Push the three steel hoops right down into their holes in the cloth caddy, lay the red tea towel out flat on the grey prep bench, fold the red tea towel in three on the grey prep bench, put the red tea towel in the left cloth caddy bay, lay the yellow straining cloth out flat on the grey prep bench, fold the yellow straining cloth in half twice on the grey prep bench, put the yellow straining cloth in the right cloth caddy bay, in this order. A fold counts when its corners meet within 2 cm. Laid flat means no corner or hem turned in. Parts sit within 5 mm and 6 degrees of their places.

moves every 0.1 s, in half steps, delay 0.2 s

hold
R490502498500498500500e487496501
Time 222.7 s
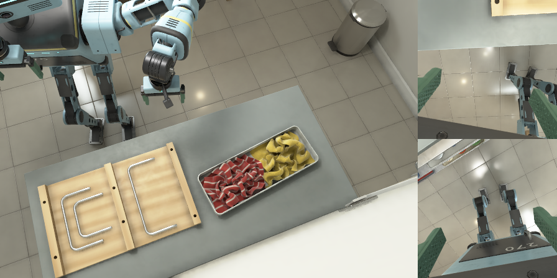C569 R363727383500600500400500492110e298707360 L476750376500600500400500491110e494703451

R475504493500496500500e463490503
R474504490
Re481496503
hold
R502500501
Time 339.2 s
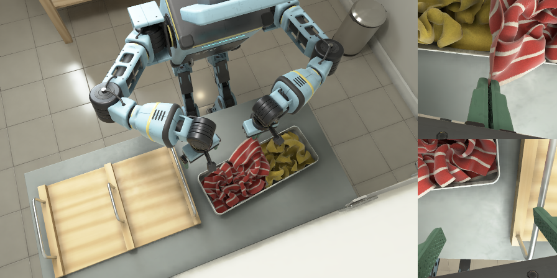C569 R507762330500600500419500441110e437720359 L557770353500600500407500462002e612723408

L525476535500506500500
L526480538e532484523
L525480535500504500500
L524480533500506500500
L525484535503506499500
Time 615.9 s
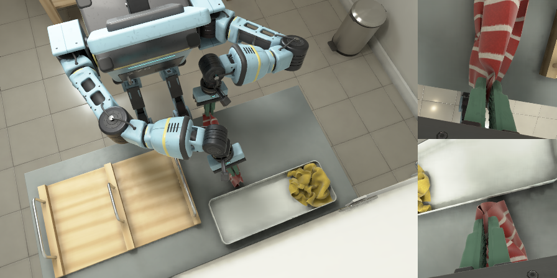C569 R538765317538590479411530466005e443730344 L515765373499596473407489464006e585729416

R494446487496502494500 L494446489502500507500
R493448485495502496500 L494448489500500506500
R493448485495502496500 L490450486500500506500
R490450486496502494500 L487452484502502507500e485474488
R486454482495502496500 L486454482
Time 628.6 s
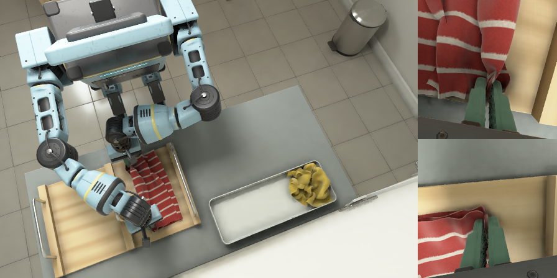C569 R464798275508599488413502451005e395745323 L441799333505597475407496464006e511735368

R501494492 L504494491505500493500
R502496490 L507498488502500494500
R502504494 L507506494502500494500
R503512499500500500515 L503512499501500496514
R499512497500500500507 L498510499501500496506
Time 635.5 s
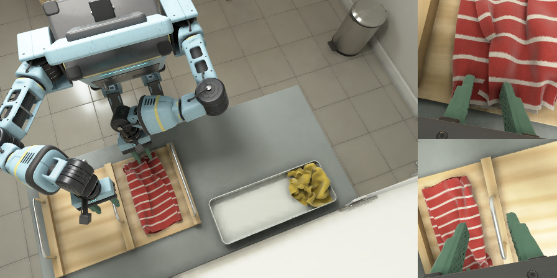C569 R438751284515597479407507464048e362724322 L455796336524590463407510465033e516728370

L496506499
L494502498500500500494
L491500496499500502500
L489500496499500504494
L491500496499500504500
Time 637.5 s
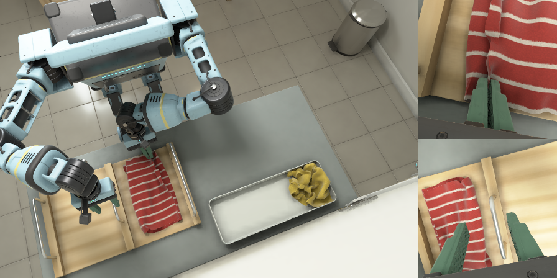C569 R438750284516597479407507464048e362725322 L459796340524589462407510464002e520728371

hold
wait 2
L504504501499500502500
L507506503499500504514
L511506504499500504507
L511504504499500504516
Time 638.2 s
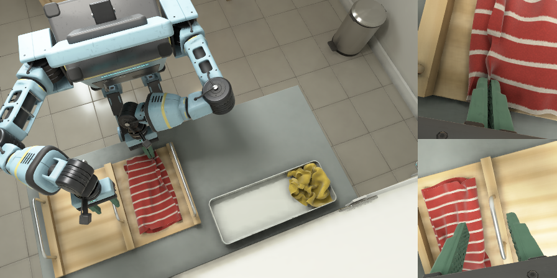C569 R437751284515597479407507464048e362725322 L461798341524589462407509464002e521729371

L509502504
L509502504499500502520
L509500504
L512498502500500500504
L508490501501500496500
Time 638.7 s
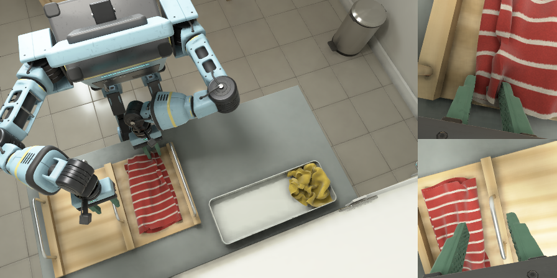C569 R437751284515597479407507464048e362725322 L463798342521590461407507464030e525730373

L500480500505500493500
L486468497506500496500
L475460493508500501500
L463458490515498506500
L459464489521498508505
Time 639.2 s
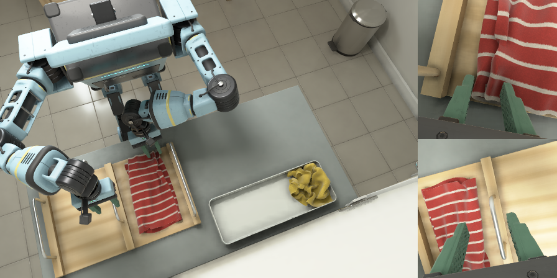C569 R437751284515597479407507464048e362725322 L463793342524590464407510465034e525727373

L473480492515498506500
L490494498506500502497e493494497
hold
L502500501500500500500
hold
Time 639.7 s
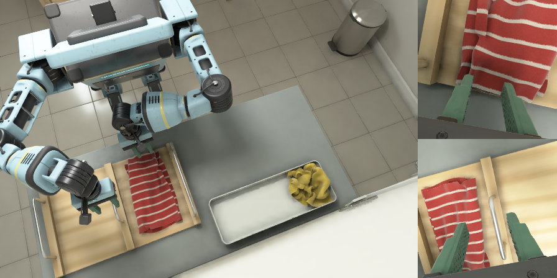C569 R437751284515597479407507464048e362725322 L456787340520595475407510465036e520725372

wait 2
L500500500
hold
L500500500500500500505
L507500503495500502500
L514498508491500507500
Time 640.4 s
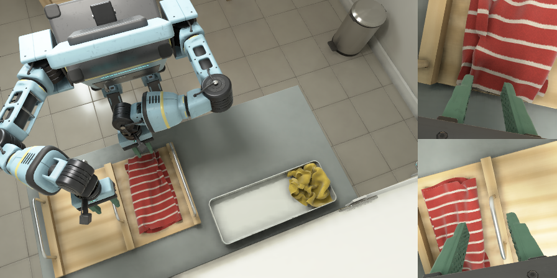C569 R438751284515597479407507464048e362726322 L456787340520595475407510465035e520725372

L524496511487500512500
L529496513484500515500
L534496513482498514500
L532498512482500514503
L526498510485500511500
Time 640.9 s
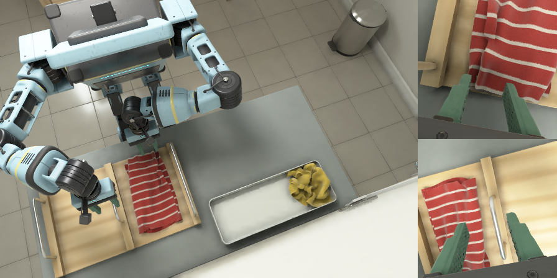C569 R437751284515597479407507464048e362726322 L460786342514594467407501464040e529725376

L521496508490500509500
L509498504494500504500
hold
hold
L500500500
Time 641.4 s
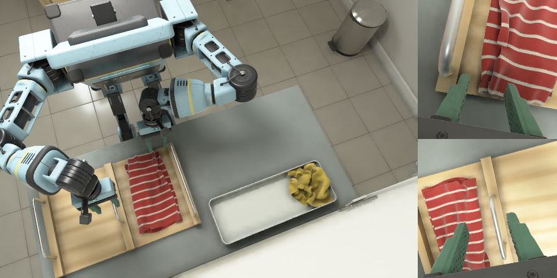C569 R438751284515597479407507464048e362726322 L467785345504589455407486465043e540727383

hold
hold
L491506496505500491503e478488485
L484512492510500485494
L480516490513500482494
R498506499502500501500 L481520493513500482495
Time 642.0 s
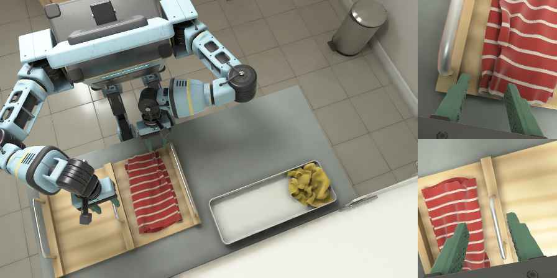C569 R438751284515597479407507464048e362725322 L467786344506590456407489465046e538727382

L484524492512500485500
L488534493512500492497
L491532495
L493526495502500501496
L493518497500500500500
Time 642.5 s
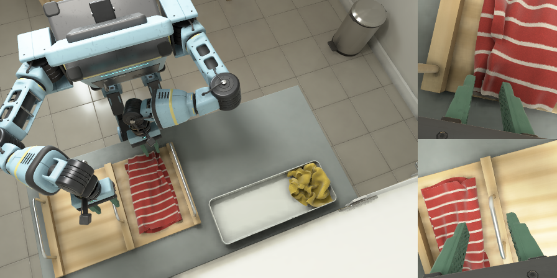C569 R437751284515597480407507464048e362725322 L462792342519592467407506464031e526727374

L491510496
L489506496
L491504496
L494508498
L496510500500500500503e493498497
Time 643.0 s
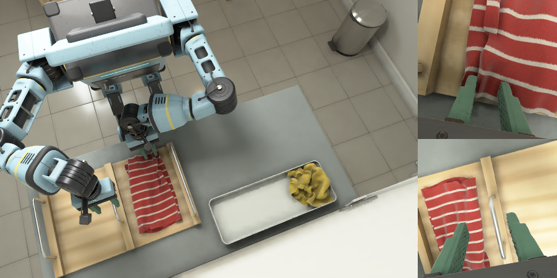C569 R437751284515597480407507464048e362725322 L460797341519593468407507464027e523730372

L497510501
L498506499500500500494
L501506498
L501506498500500500503
L503504499499500502500
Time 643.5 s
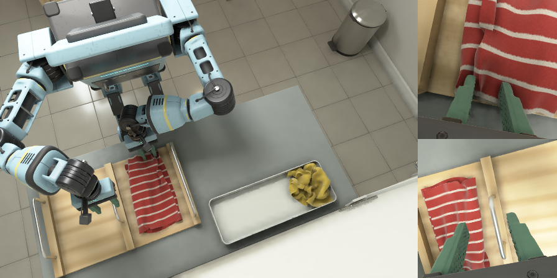C569 R437751284515597480407507464048e362725322 L459799341519593468407507464030e522731372

L503504499499500502515
L501506498499500502500
R500500500 L498506499499500502508
L498506499499500504500
L500506500500500504508
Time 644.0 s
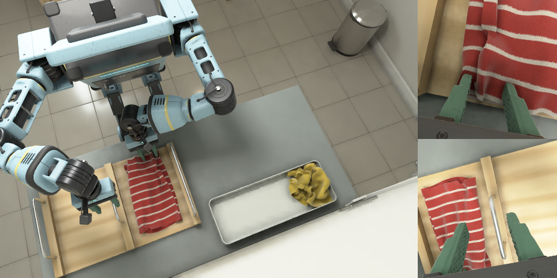C569 R437751284515597480407507464048e362725322 L459799340518593467407505464039e523731372

hold
L500506500499500502507
hold
L500506500499500502508
hold
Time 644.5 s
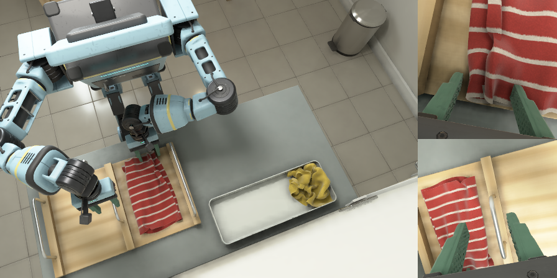C569 R437751284515597480407507464048e362725322 L459799340515593466407502464061e524732373

L500504500499500502500
L499498502
L499488502
L497474501503502497500
L496462500505500493494
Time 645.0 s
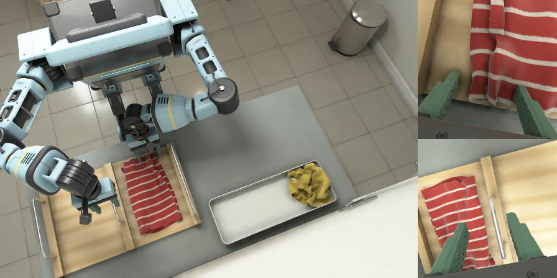C569 R437751284515597480407507464048e362725322 L459799340513593464407499464069e526732373

L482456496511500493500
L469460491517500496497
L477476493
L492492499504500500500
hold
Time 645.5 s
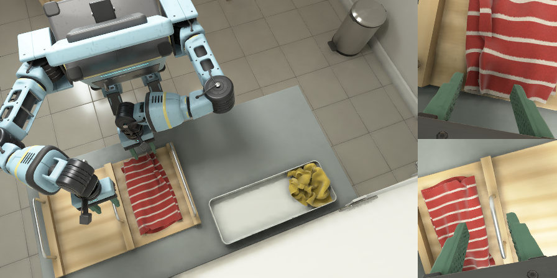C569 R437751284515597480407507464048e362725322 L455789340517595472407506465060e520727372

hold
R505504493501498498500 L493500495
R508510484503496497500 L488498493501500503494
R513516477504496495500 L485496490500500504500
R516518474505494493500 L483494489502500505500
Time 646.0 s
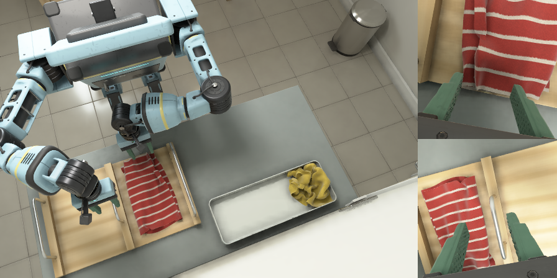C569 R438751284516597480407508464048e362725322 L453788339517595474407507465060e518727371

R519522471507492492500 L475490486502500505494e485498494
R523526468508490490500 L469488486503500508500
R522528465509490488500 L469490486503500508494
R521524467509492488500 L471492485503500508500
R519532473508494490500 L473500488504500506497
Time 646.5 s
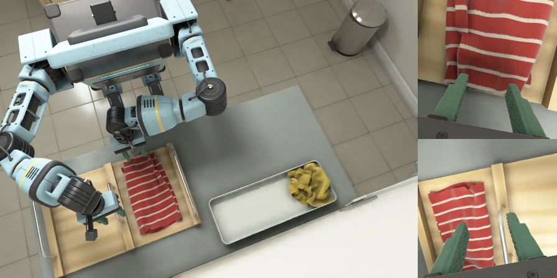C569 R443757276523597488410516459048e368730321 L447786336512596476406503465048e515727369

R519534479506496489500 L475502488503498503496
R516536485506496489500 L476504491504500501500
R518538487507496492500 L478504490504500501500e478498496
R518536487507496492500 L481504488504500501500
R517532489506496489500 L481504488504500501500
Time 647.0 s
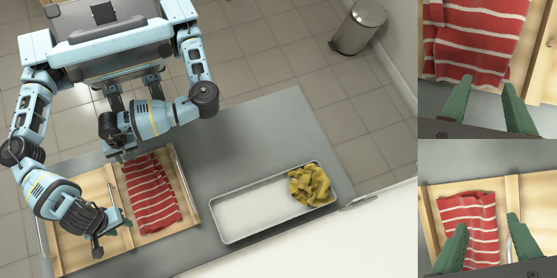C569 R448765270533594497415528455048e373735320 L440786333508598480407500464038e509729367

R514536492508498490500 L481508493506500502500
R514526492505498491500 L482504491503500503503
R515520495 L488504493
R511516498501498498500 L493504495500500500496
R504508500 L497502497
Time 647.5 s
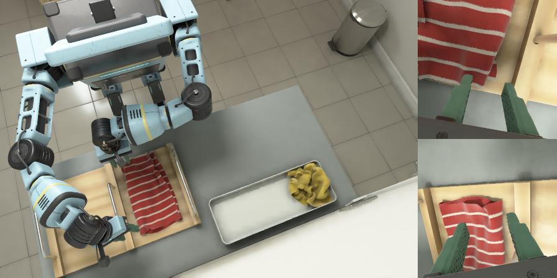C569 R452773267540591504419537455048e378740320 L435787330507598484407500464038e503730366

hold
hold
hold
hold
hold
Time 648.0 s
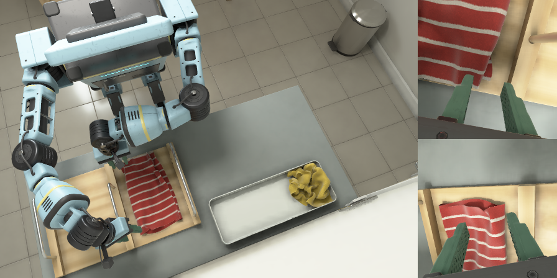C569 R454776267542591505420539454048e380741320 L434787329506598484407500464035e502730366

R506514500497502507504 L501502498498500506495
R510528502492502516500 L499504497496500511500
R513534505490500520500 L501506496494500515496
R513532505490500520500 L501504496494500515500
R511532504490500520500 L500504496495500513495
R510530502490500520500 L497504497495500513500
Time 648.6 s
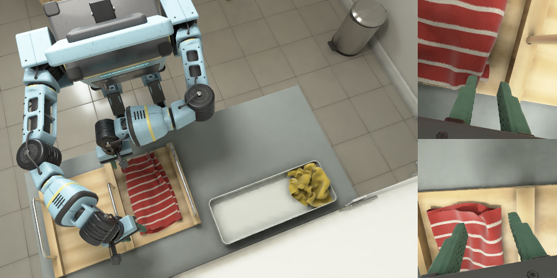C569 R456782267531595499416527453052e383741321 L434788329498598481407491464026e506732367

R510532502491502518500 L500506496494500515495
R511534504489502517505 L501506498494500515500
R508542507490500520500 L501504498495500513494
R505544508493500519500 L499504497495500513500
R504536506495500513497 L499506497494500515500
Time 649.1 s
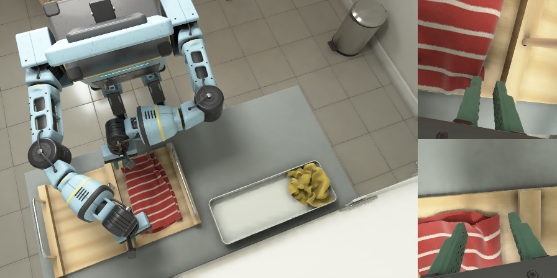C569 R458790268516598491413509452052e390742322 L433789328486596476409478465016e513736368

R504526501497500507500 L500506496494500515497
R503518499 L500508496495500513500e521510506
R501512498 L500512496496500511497
R500506500 L500522494
R500500500500500500494 L498528493
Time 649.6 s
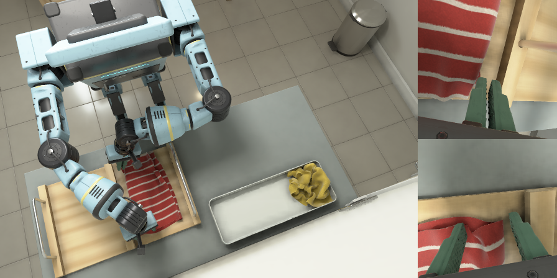C569 R459799269505599487412498452054e396745323 L433792327473592471413464466000e520740370

R504504501 L500524496
R507502503500500500494 L501512498
R511502504
R511502504500500500494
R511502506
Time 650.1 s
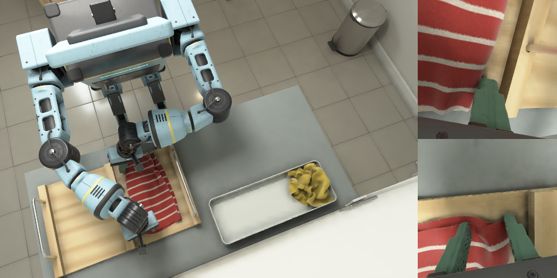C569 R460799269505599487412498452042e396745323 L433796326472591471413462467000e520744370

R509500505500500500494
R509502504
R509502504500500500494
R511502506
R509502505500500500494 L500502500
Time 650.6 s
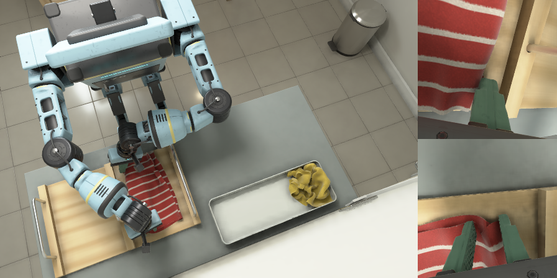C569 R463799271505599487412498452024e399745324 L433797326472591471413462467000e520744370

R507502503 L498508499
R506502502500500500494 L498516499
L501516498
R500502500500500500496 L503512499
hold
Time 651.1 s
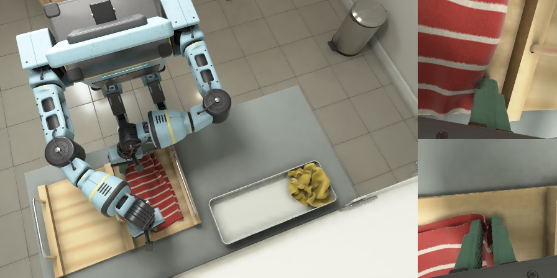C569 R465799272505599487413499452013e400745325 L433798326472591471413463467000e520745370

R498504499500500500497 L500504500
L499504504
L497504507
L496504511
R498502499499500502497 L493504512
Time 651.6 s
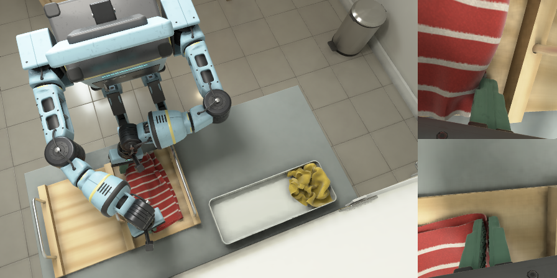C569 R465799272506599487413499452006e400745325 L433799326472591470414462467000e520746370

R498502499499500502504 L494504511
R501504498500500500504 L494506511
L493506512
L493506512
L493506512
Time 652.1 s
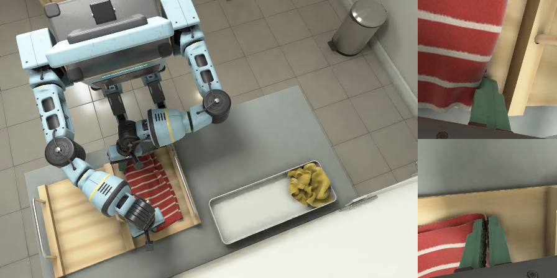C569 R465799272505599487412498452006e400745325 L432799328472591470414462467000e520746370

L491504512
L495498509
L498488506500500500510
L502468507498498495500e496470499
L505454508493496489529
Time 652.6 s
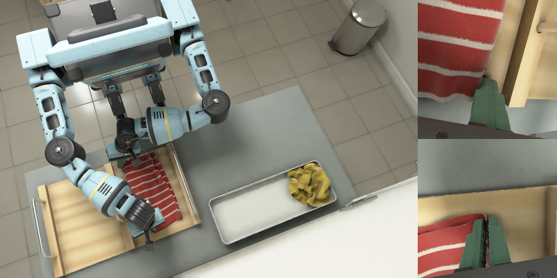C569 R465799272505599487412498452006e401745325 L430799331472591470413463467000e519746370

L510448508493496485500
L513454505494496481500
L508470501497498486500
hold
hold
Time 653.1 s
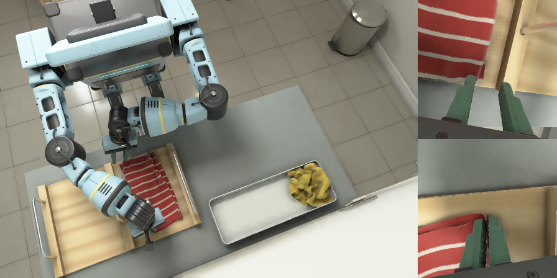C569 R465799272505599487412498452006e401745325 L432787333484592465410471466030e517736369

hold
hold
hold
hold
L499500497
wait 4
R500494500501500496500 L507500503501500498500
R500486500504500491500 L516500508500498496500
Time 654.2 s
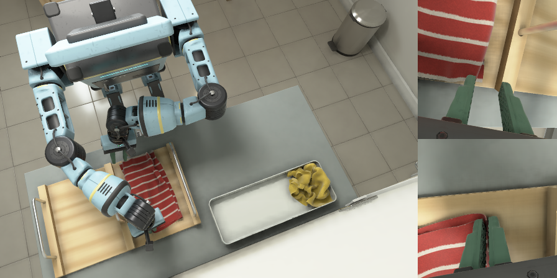C569 R465799272505599487412498452006e401745325 L432786333485592465410472466030e516734369

R502478501505500487500 L523498513497498492500
R504474501508498484500 L527498514497498490500e511480506
R506474502510498480500 L529496513498498489500
R506480500510500480500 L532496512498500489500
R507482503511500483500 L534496513498500489500
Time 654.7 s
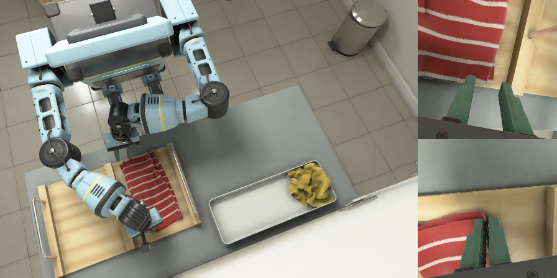C569 R466795272514599491413508451006e397744324 L437786335490592463409477465030e518732370

R507480503511500483500 L532496512497498490500
R506484502508500484500 L524496511497498490500
R504490501506498489500 L517498506498498493500
R503494499502498494500
R503498499501500498500
